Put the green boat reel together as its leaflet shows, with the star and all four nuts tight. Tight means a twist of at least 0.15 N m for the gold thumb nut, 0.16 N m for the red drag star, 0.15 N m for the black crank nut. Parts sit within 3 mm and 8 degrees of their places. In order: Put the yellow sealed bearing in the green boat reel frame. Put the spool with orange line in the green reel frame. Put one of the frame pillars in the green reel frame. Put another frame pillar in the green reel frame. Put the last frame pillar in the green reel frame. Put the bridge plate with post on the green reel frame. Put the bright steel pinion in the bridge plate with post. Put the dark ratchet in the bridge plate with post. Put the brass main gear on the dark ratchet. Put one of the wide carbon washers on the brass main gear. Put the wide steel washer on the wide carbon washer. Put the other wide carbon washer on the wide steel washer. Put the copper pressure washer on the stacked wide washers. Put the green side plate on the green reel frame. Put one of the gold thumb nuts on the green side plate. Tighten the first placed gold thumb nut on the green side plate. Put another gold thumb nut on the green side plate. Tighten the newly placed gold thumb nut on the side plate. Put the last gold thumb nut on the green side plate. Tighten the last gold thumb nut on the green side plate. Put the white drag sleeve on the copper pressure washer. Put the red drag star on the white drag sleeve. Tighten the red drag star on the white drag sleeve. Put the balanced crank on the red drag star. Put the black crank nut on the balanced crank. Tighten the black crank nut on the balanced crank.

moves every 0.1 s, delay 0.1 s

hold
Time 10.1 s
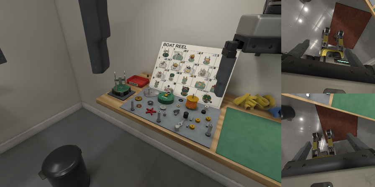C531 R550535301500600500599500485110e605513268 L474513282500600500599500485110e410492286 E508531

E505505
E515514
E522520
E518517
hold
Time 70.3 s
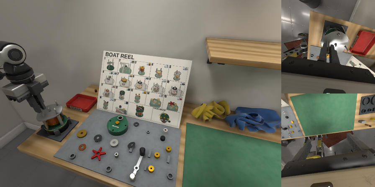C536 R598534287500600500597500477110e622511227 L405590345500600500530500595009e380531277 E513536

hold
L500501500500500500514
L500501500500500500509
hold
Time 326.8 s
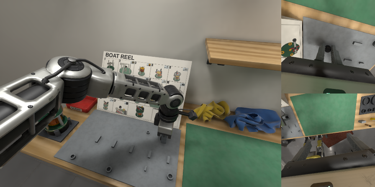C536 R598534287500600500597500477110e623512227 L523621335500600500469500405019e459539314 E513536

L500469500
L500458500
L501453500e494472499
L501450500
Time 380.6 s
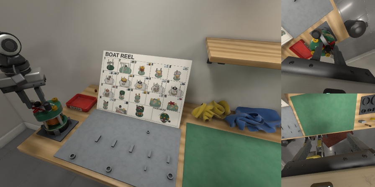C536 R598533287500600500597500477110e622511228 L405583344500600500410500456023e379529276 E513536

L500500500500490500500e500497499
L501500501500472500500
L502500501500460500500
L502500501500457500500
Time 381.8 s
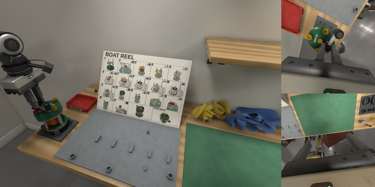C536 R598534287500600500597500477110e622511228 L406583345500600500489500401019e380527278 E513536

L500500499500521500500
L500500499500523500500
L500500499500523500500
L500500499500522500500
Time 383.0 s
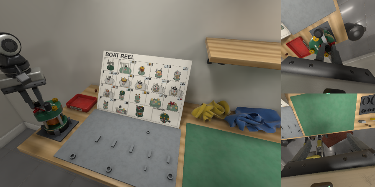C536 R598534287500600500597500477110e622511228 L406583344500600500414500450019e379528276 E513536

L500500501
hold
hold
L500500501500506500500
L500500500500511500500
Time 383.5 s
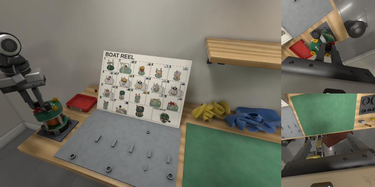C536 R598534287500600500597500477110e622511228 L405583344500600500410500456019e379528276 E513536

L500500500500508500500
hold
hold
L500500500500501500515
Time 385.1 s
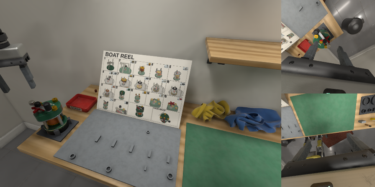C536 R598534287500600500597500477110e622511228 L403560338500600500406500465060e378526273 E513536

L496492489
L499498497
hold
hold
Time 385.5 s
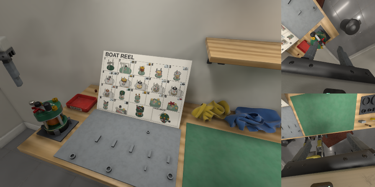C536 R598534287500600500597500477110e622511228 L401555332500600500406500466060e376528270 E513536

hold
hold
L500500500
hold
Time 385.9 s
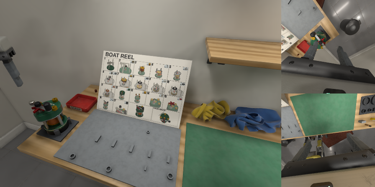C536 R598534287500600500597500477110e622511228 L401555332500600500406500465060e376527270 E513536

hold
hold
hold
hold
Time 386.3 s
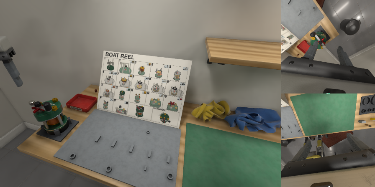C536 R598534287500600500597500477110e622511228 L401555332500600500406500465060e376527270 E513536

done
